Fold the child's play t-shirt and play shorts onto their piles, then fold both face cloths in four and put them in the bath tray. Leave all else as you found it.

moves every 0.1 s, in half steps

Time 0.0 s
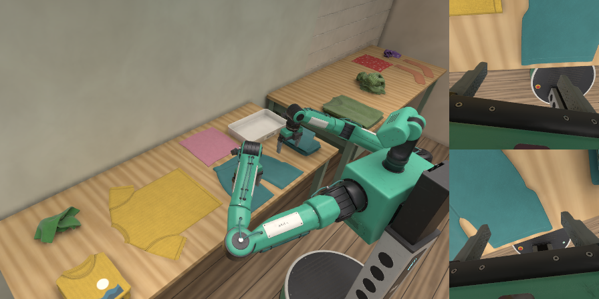C538 R598757580500600500586500551110e679740605 L539754500500600500586500551110e527733415

R502498499 L502498499
R502494499 L503494498
R503482498e499484498 L503480498e499488503
R504464499e500466500 L503464501e499468503
R504450499e500452500 L503450501e499460506
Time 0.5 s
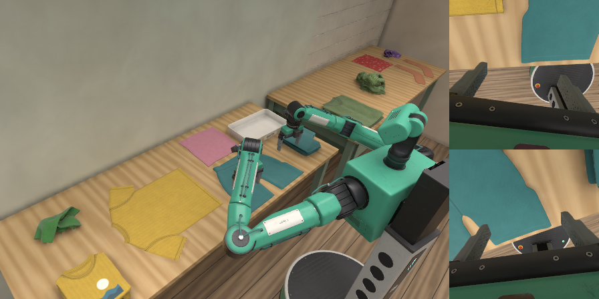C538 R598752580500600500586500551110e679737605 L539749500500600500586500551110e527729415

R503444501e497448499 L503442498e497462509
R502446499e496452498 L503446498e498464508
R502448499e496454498 L502450499e499460506
R502452499e499454498 L502454499e499458503
R503454501e500454500 L503454498e499456503
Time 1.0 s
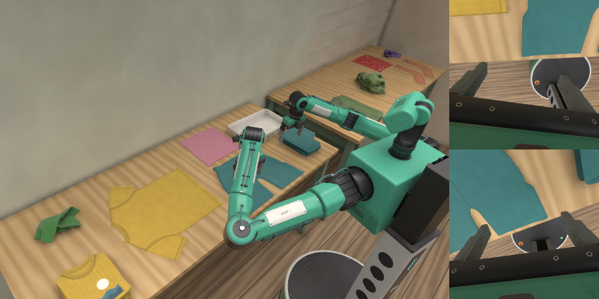C538 R598739580500600500586500551110e678724605 L539736500500600500586500551110e526718416

R504462499e500460500 L504460499e500458500
R503476498e502472499 L503474501e502462496
R502490499 L502490499e502480499
Le500498500
hold
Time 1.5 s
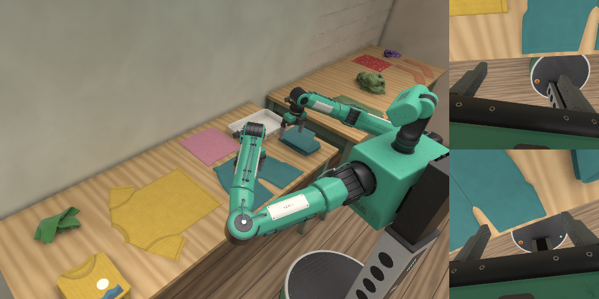C538 R598735580500600500586500551110e679718605 L539732500500600500586500551110e527710415

hold
hold
B500501500
B501506501
B502512503
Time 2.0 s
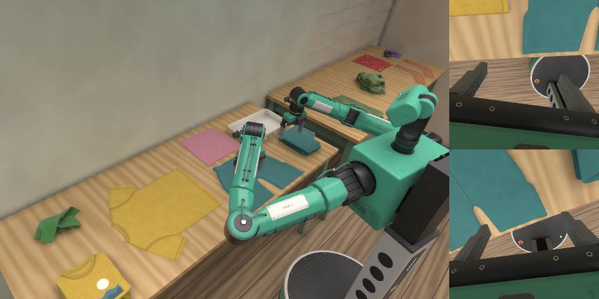C538 R597735580500600500586500551110e678718605 L539731500500600500586500551110e526710414

B504520504
B505527505
B506534507
B506539509
B508545509
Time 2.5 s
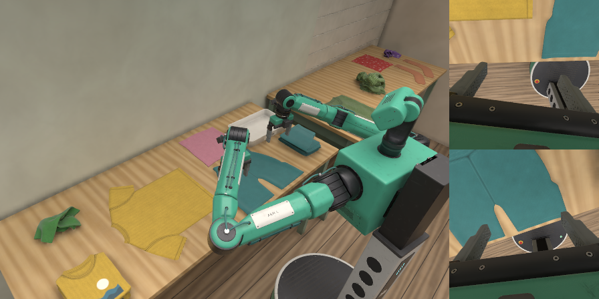C538 R580735572500600500585500553110e661718599 L523732491500600500585500553110e513710405

B509551510
B509557512
B510561513
B511564513
B511567514
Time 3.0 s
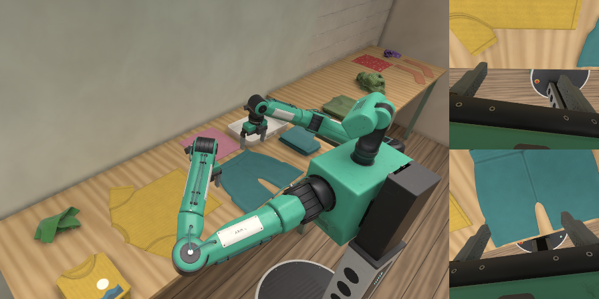C538 R544735554500600500582500557110e627718587 L491732471500600500582500557110e488710387

B511570514
B512572515
R503498498 B512573515
B512573515
B512572515
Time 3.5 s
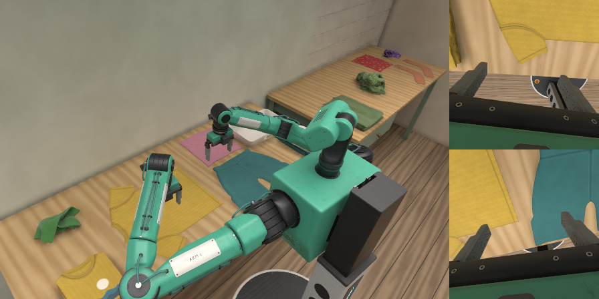C538 R504735532500600500579500562110e586718569 L456732446500600500579500562110e458710362

B512572515
B511570515
B511567514
B511564513
B510560512
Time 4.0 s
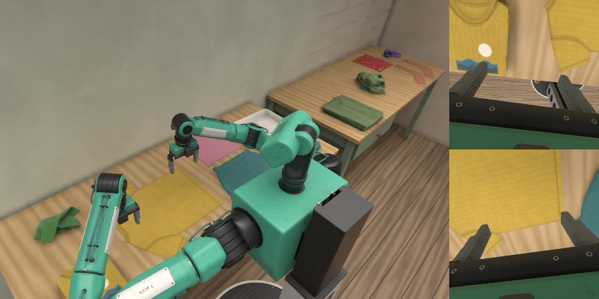C538 R468735509500600500575500566110e547718550 L424732421501600500575500566110e430710337

B509556512
B508551511
B508545509
B507538508
B506532507
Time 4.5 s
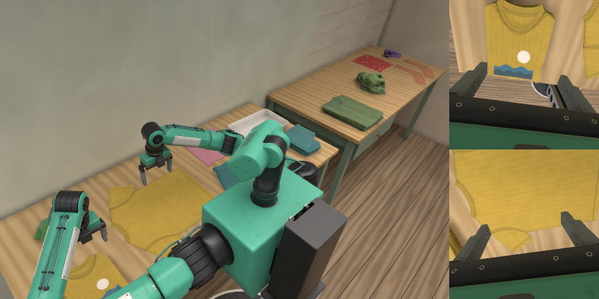C538 R444735493500600500573500568110e520718536 L403732403501600500573500568110e411710318

B504526505
B503520504
L504496499 B502512503
hold
hold
